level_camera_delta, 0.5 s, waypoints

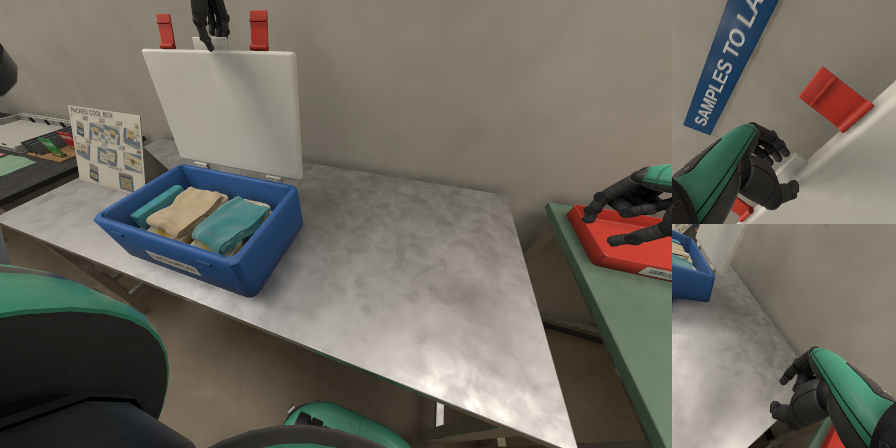R 404 253 241, -13 98 15, -26 -17 95, 14, tips 15 26 125, 15 68 126, 7 43 74, -10 40 66, -22 39 60. L -287 51 686, -20 92 34, -33 26 -91, 35, tips 15 -22 124, 21 -72 125, 4 -72 125, -13 -73 122, -28 -75 109. Base. Head 20 40. Camera 1344, -2 70 71, 100 3 0

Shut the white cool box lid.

R500500500t500500500i500500500m500500500r500500499l500500500 L500500500500500500486t500492500i500507500m500509500r500511500l500509500 B500500500
